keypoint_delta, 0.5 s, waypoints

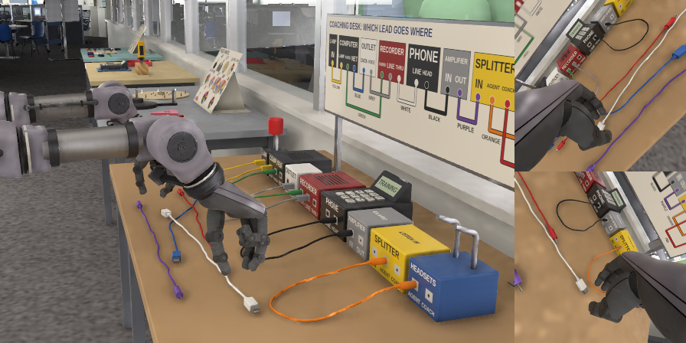R -31 401 941, 8 97 -23, 78 9 62, 29, tips 15 25 124, 22 69 125, 5 69 125, -11 40 66, -27 38 60. L -233 410 1382, -14 99 9, -98 -13 -11, 29, tips 15 -25 124, 22 -69 125, 5 -69 126, -11 -40 66, -27 -38 60. Base. Camera 1291, 0 26 97, 100 0 0

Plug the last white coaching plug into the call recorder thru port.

R530514508486507527508499507t500500500i500500500r500500500l500500500 L514506546517507497518494532t500500500i500500500m500500500r500500500l500500500 B500500500
